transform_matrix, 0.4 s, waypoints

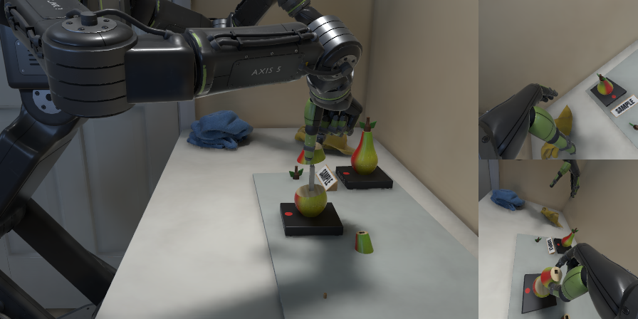R 492 -206 156, -14 19 -97, 45 89 10, 19, tips 15 23 124, 16 69 125, 7 45 62, -10 43 56, -22 42 51. L 548 155 251, 0 0 -100, -100 0 0, 96, tips 15 12 123, 21 -106 124, 4 -106 125, -13 -107 122, -28 -104 102. Base. Camera 391 -930 382, -4 95 -32, 100 4 -1
right matrix: -0.880 0.452 -0.143 0.492 0.425 0.886 0.185 -0.206 0.211 0.102 -0.972 0.156; gripper: 0.019; thumb: 0.015 0.023 0.124; index: 0.016 0.069 0.125; middle: 0.007 0.045 0.062; ring: -0.010 0.043 0.056; little: -0.022 0.042 0.051
left matrix: 0.000 -1.000 -0.002 0.548 -1.000 0.000 0.001 0.155 -0.001 0.002 -1.000 0.251; gripper: 0.096; thumb: 0.015 0.012 0.123; index: 0.021 -0.106 0.124; middle: 0.004 -0.106 0.125; ring: -0.013 -0.107 0.122; little: -0.028 -0.104 0.102
base: 0.000 0.000 0.000

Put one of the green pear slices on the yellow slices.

right matrix: -0.882 0.451 -0.136 0.492 0.424 0.886 0.186 -0.206 0.204 0.106 -0.973 0.148; gripper: 0.004; thumb: 0.018 0.042 0.120; index: 0.018 0.050 0.120; middle: 0.007 0.045 0.063; ring: -0.010 0.044 0.055; little: -0.021 0.042 0.051
left matrix: 0.000 -1.000 -0.002 0.548 -1.000 0.000 0.000 0.155 0.000 0.002 -1.000 0.251
